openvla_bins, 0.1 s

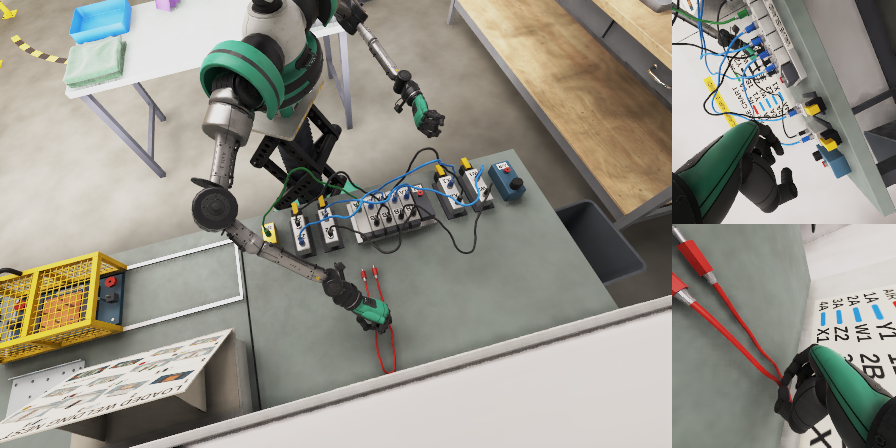R 114 302 911, 11 88 46, 99 -10 -6, 0, tips 17 38 108, 19 53 109, 7 46 62, -10 43 56, -22 42 51. L 369 -326 1099, 91 41 -3, 38 -84 39, 10, tips 18 -29 107, 17 -65 108, 6 -44 74, -10 -40 66, -21 -39 59. Base. Camera 992, -9 -45 -89

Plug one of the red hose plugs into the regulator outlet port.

127 124 119 128 127 126 0 128 128 128 128 128 128 128 128 128 128 128 128 128 128 128 128 128 128 128 128 128 25 128 128 128 128 128 128 128 128 128 128 128 128 128 128 128 128 128 128
